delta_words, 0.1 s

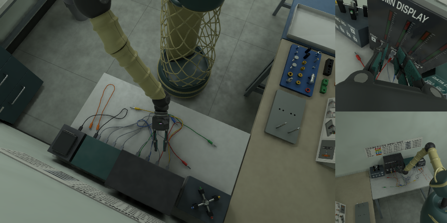R -15 1000 164, -2 45 -89, -100 -1 1, 27. Base. Camera 1175, 2 95 32, 100 -2 0

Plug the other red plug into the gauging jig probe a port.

R right 24 down 2 near 11 tipaway 2 ccw 7 B500500500
